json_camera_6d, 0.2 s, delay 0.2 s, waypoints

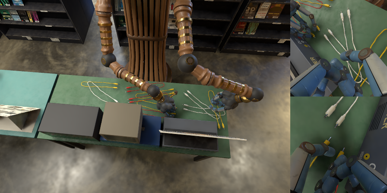R 210 119 1307, 55 55 63, -31 84 -45, 27, tips 0 -25 173, -25 0 113, 0 22 180, 12 0 156. L 462 48 1202, -53 21 82, 27 -88 40, 21, tips 0 19 176, -25 0 114, 0 -22 179, 12 0 157. Base. Camera 2061, -3 -41 -91
{"right": {"position": [0.210, 0.119, 1.307], "rotation": [0.776, -0.054, -0.628, -0.309, 0.836, -0.453], "gripper": 0.027, "thumb": [0.000, -0.025, 0.173], "index": [-0.025, 0.000, 0.113], "middle": [0.000, 0.022, 0.180], "ring": [0.012, 0.000, 0.156]}, "left": {"position": [0.462, 0.048, 1.202], "rotation": [-0.801, -0.433, -0.413, 0.270, -0.877, 0.397], "gripper": 0.021, "thumb": [0.000, 0.019, 0.176], "index": [-0.025, 0.000, 0.114], "middle": [0.000, -0.022, 0.179], "ring": [0.012, 0.000, 0.157]}, "base": [0.000, 0.000, 0.000]}

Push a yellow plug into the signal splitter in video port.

{"right": {"position": [0.211, 0.109, 1.292], "rotation": [0.774, -0.049, -0.631, -0.308, 0.842, -0.443], "gripper": 0.022, "thumb": [0.000, -0.015, 0.168], "index": [-0.026, 0.000, 0.113], "middle": [0.000, 0.027, 0.181], "ring": [0.013, 0.000, 0.155]}, "left": {"position": [0.462, 0.048, 1.201], "rotation": [-0.801, -0.433, -0.413, 0.270, -0.878, 0.397], "gripper": 0.021, "thumb": [0.000, 0.019, 0.176], "index": [-0.025, 0.000, 0.113], "middle": [0.000, -0.022, 0.179], "ring": [0.014, 0.000, 0.155]}, "base": [0.001, 0.000, 0.000]}
